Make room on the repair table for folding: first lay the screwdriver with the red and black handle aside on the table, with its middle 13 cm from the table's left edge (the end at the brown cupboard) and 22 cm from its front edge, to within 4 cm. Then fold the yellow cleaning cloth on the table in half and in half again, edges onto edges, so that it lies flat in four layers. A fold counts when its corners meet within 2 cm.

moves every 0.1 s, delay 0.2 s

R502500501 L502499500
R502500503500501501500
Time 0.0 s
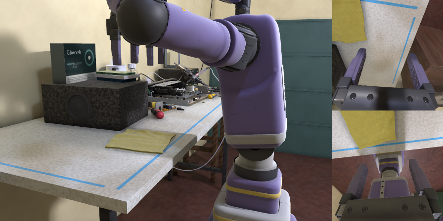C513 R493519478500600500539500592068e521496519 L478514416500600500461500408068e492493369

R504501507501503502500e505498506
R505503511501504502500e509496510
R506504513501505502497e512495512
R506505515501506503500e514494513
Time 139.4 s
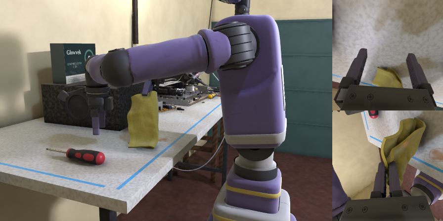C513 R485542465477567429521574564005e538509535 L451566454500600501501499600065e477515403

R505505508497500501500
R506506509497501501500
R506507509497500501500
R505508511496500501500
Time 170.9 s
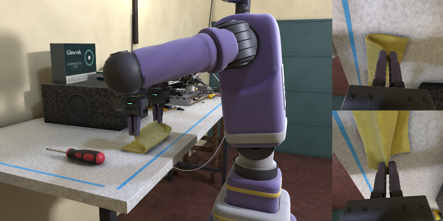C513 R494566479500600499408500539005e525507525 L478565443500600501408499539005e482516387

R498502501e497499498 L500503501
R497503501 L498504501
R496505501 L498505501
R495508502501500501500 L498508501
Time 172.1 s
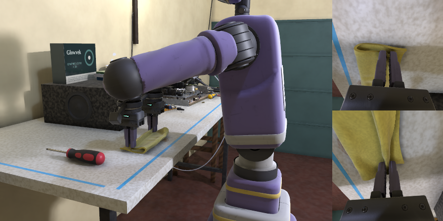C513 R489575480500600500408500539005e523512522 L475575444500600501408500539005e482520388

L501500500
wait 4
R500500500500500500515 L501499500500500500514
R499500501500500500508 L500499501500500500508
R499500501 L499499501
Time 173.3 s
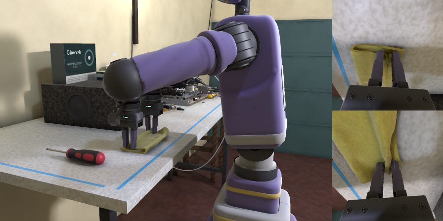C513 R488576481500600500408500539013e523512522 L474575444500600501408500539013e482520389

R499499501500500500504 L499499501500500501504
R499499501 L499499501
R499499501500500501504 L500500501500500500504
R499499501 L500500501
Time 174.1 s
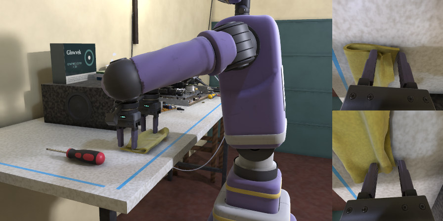C513 R486575482500600500408500539033e522512522 L472575445500600501408500539033e481520390

R500499501500500500504 L499499501500500501504
R499499501 L499500501
R499499501500500500504 L499500501500500500504
R499500501
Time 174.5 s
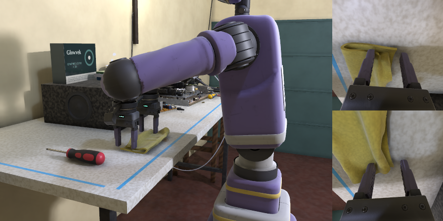C513 R486575482500600500408500539041e522512521 L471575445499600501408499539041e481520390

R499500501 L500499501
hold
L500499500
hold
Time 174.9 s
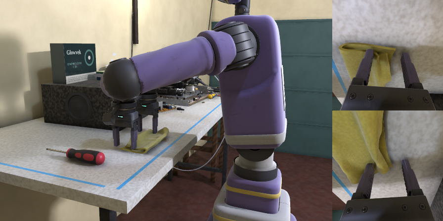C513 R485575482500600500408500539045e522512521 L471575446500600501408500539045e481520391

hold
R501497500 L502497500
R501494500 L502494500
R501491500 L501491499
R502489500 L501489499
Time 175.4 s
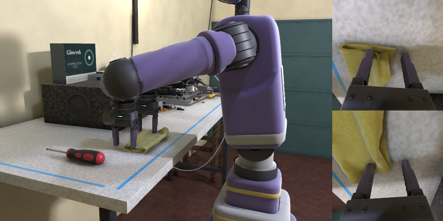C513 R485575482500600500408500539045e522512521 L471574446500600501408499539045e481519391

R502488500 L501488500
R501488500 L501488500
R501491500 L501491500
R501494500 L502494500
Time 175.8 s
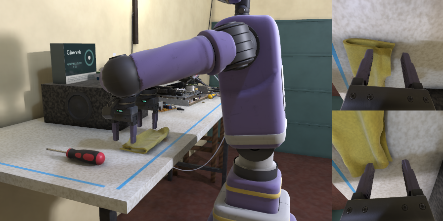C513 R485570482500600500408500539045e522509522 L471570446500600501408499539045e480517390

hold
L501498500
R502499500
hold
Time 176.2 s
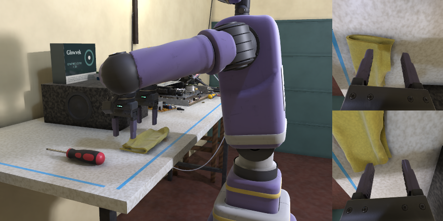C513 R485568482500600500408500539045e522508522 L471568445500600501408499539045e480517390

R502499500499501500494
R506500498
R511502496
R513504495500500500495
R512505495
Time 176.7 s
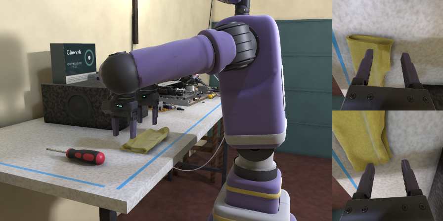C513 R486568482500600499408501540039e523509523 L471568445500600501408499539045e480517390

R508506497
R505506498500500500496
R504506499
R504507499500500500496e499501499
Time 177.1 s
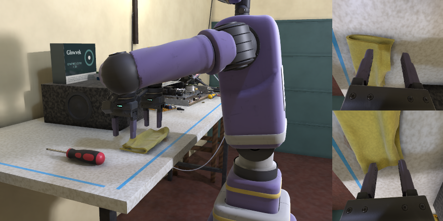C513 R490571480500600499408501540030e523510523 L471568445500600501408499539045e480517390

R504507500
R503506500
R503505499
R502503500
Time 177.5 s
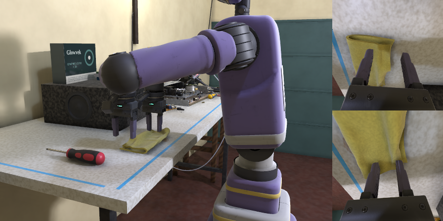C513 R491574480500600499408501540026e523511523 L471568445500600501408499539045e480517390

R501501500
hold
hold
hold
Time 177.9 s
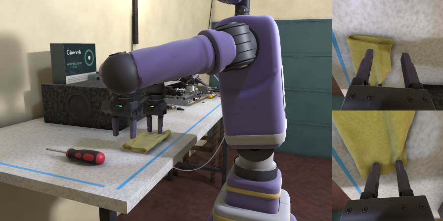C513 R491575479500600499408501540026e523512523 L471568445500600501408499539045e480517390

R501501501500500500504
R500501501500500500508
R499500501
R499500501
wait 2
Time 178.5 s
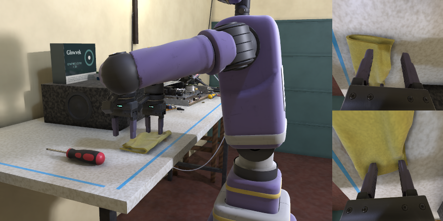C513 R491576480501600499408501540034e523512523 L471568445500600501408499539045e480517390

hold
R501496500
R501492500
R500488499500500501500
R499486498
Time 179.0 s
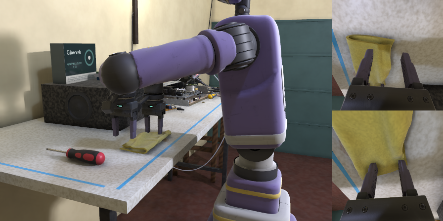C513 R491575480501600499408501540034e523511523 L471568445500600501408499539045e480517390

R500487498
R501490499500499500500
hold
hold
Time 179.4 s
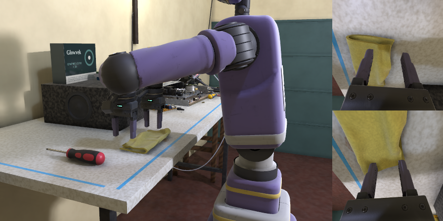C513 R490569479500600500408500539034e523509523 L471568445500600501408499539045e480517390

hold
R501499498500502500500 L500498498
R500498496500504500500 L499497497499501500505
R500497495500505500500 L498496496
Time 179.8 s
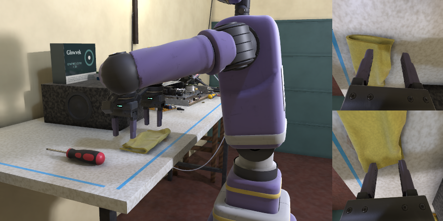C513 R490569479500600499408500539034e523509523 L471568445500600501408499539045e480517390

R500497496500506500500 L498495496500500500503
R499497496500506500500 L498495496
R499498495500507500504 L498494496
R499498494500508500500 L497494495
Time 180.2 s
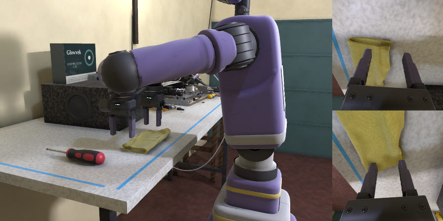C513 R489568477500600500412500547034e521508521 L469566444500600500408500539049e481516389

R499498493500509500500 L496493494500500500503
R498497492500510500500 L495492493
R497497491500511500500 L495492492500500500506
R497497490500512501500 L494492491
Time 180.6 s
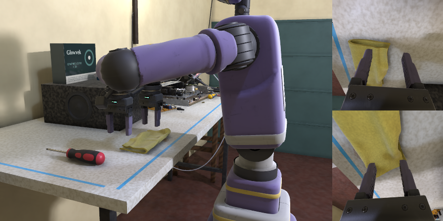C513 R488567474500600500418500558038e519509519 L467563441500600500408500539050e481514386

R498497490500513501500 L494492490
R497498489499514500500 L493492488
R496498488499515500500 L492492488499500500503e502493495
R496498487500516500500 L492492487
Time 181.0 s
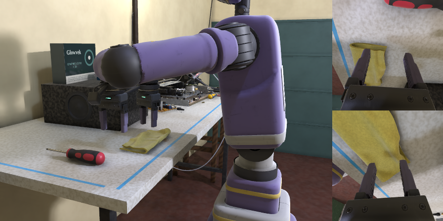C513 R486566470500600500431500572038e517509515 L464560437500600501408500539054e482512383

R497498486500517500500 L492492485
R497499486500517500500 L493492484500499501500
R496499486500517501500 L493492485
R496500486501518501500 L492492486500499500500
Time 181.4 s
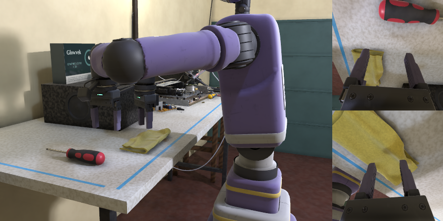C513 R484566463500600500451500587038e514509509 L460557430500600500408500539057e484510379

R495500485501518500500 L491492485500499500503
R495501484501517500500e492500481 L492493485500499500500
R496502485502517501504 L493494485499498500504
R496502487502516501500 L493494486
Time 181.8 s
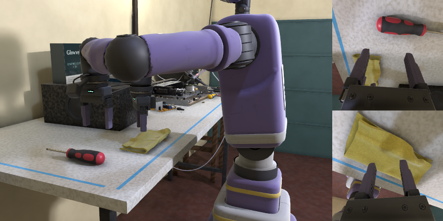C513 R482566457501600501476499597038e511510502 L456554424500600501407500538060e486509375

R496501488502515501500 L493494487500499501500
R497502489502515501500 L493495487500498501500
R498503490502514500500 L493496487
R499503492502512500500 L494496488500499500500e500495500
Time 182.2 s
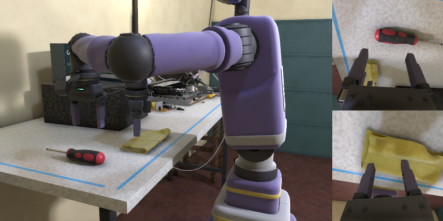C513 R479567450500600505501495600042e509510494 L452552417500600500407500536061e488508373

R499502493502511500500 L494496489500499500503
R499503493502510501503 L495497490
R499504494501509501500 L497498491499498500500
R499503496501508500500 L497498492
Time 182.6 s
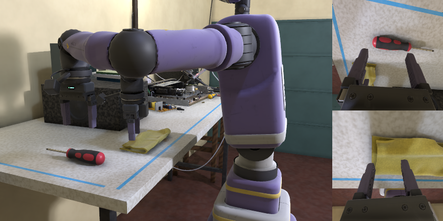C513 R478569447502600508520492598042e508511488 L448550412500600500406500534062e489506372

R499502497501507500495 L497498493500499501500
R500503497501506500500 L498498494
R501504497501505500500 L499499495500499500500
R501506498501504500500 L499499495
